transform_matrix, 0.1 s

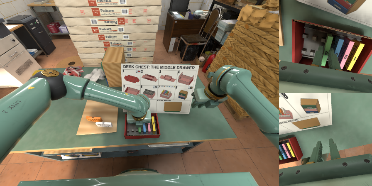R 394 -290 165, 17 1 -98, -2 -100 -1, 20. L 361 -7 42, 5 0 -100, 0 -100 0, 17. Base. Head -2 50. Camera 130 -3 588, 64 -2 -77, -3 -100 0
right matrix: 0.985 -0.020 0.173 0.394 -0.023 -1.000 0.010 -0.290 0.173 -0.014 -0.985 0.165; gripper: 0.020
left matrix: 0.999 0.002 0.048 0.361 0.002 -1.000 0.000 -0.007 0.048 0.000 -0.999 0.042; gripper: 0.017
base: 0.000 0.000 0.000
head: -0.032 0.875

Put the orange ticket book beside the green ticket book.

left matrix: 0.999 0.002 0.039 0.361 0.002 -1.000 0.000 -0.007 0.039 0.000 -0.999 0.048
